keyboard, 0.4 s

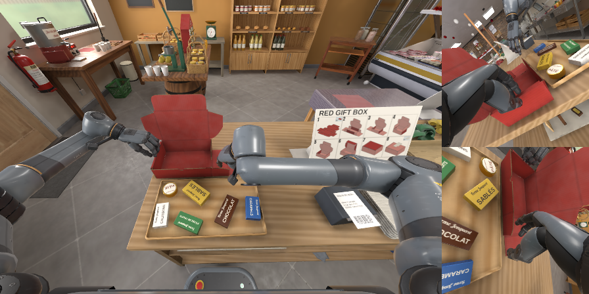R 51 446 322, 37 92 10, -73 22 65, 55, tips 17 27 124, 30 110 121, 6 87 124, -15 79 121. L -296 472 421, 35 94 -4, -94 35 -2, 8, tips 16 -34 124, 25 -59 124, 6 -58 124, -14 -59 121. Base. Head 0 46. Camera 1381, 0 72 70, 100 0 0

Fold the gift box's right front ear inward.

R> d1 f3 s2 L> s1 x1 middle 0 -3 1 B 0 0 -0.1
